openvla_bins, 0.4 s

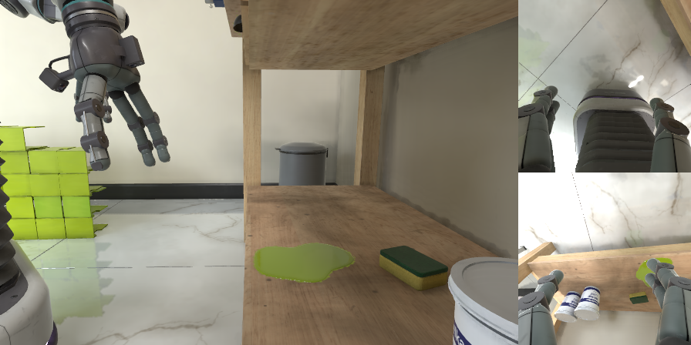R -154 -22 373, 27 96 5, 8 -7 99, 119, tips 0 -69 146, 12 67 147, -12 67 147. L -388 -133 722, 0 98 18, 73 13 -67, 126, tips 0 75 145, 12 -74 147, -12 -74 147. Camera 278, 0 -98 -18

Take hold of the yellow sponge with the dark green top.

147 135 138 129 185 117 241 128 128 128 128 128 128 128 128 128 128 128 128 128 128 128 255 128 128 128 128 128 128 128 128 128
